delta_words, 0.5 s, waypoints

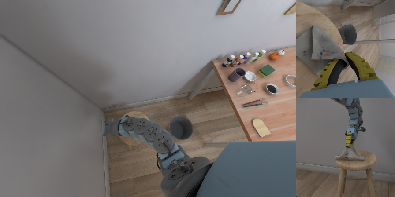R -61 945 113, 74 67 8, 66 -74 8, 0. Base. Camera 1481, 0 93 36, 100 0 0

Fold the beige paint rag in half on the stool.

R right 0 tipaway 0 close 1 B500500500
